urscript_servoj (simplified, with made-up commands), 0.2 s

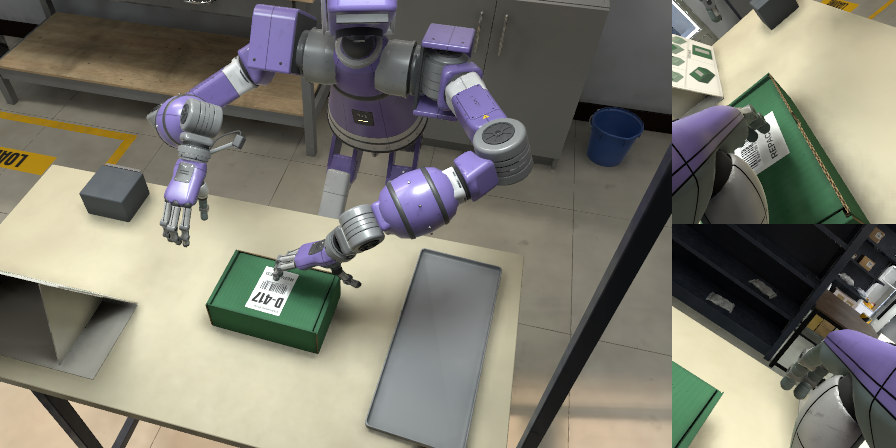R joints 65 52 -20 131 40 -92 44, 512 -239 997, 20 1 -98, 98 -2 20, 76, tips 15 1 124, 21 92 125, 4 92 125, -13 92 122. L joints 131 32 -115 95 121 -42 -46, 502 24 896, 4 6 -100, 3 100 6, 96, tips 15 36 107, 21 -129 107, 4 -130 108, -12 -131 105. Torso joints 389. Base. Camera 1225 286 1916, -64 -20 -74, -28 96 -2
right: servoj([1.1335, 0.9128, -0.3405, 2.2883, 0.7011, -1.6094, 0.7599])
right: rq_move(53)
right: set_thumb([0.015, 0.001, 0.124])
right: set_index([0.021, 0.092, 0.125])
right: set_middle([0.004, 0.092, 0.125])
right: set_ring([-0.013, 0.092, 0.122])
left: servoj([2.2789, 0.5577, -2.0128, 1.6581, 2.1185, -0.7408, -0.8088])
left: rq_move(0)
left: set_thumb([0.015, 0.036, 0.107])
left: set_index([0.021, -0.129, 0.107])
left: set_middle([0.004, -0.130, 0.108])
left: set_ring([-0.012, -0.131, 0.105])
set_torso([0.389])
set_base([0.000, 0.000, 0.0000])

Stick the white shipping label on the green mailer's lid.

right: servoj([1.1341, 0.9138, -0.3392, 2.2892, 0.7028, -1.6101, 0.7600])
right: set_ring([-0.013, 0.093, 0.122])
left: servoj([2.3048, 0.4610, -2.0405, 1.6282, 2.1105, -0.7285, -0.7504])
left: rq_move(1)
left: set_index([0.021, -0.130, 0.108])
left: set_middle([0.004, -0.130, 0.109])
left: set_ring([-0.013, -0.130, 0.105])
set_base([0.000, 0.000, 0.0002])
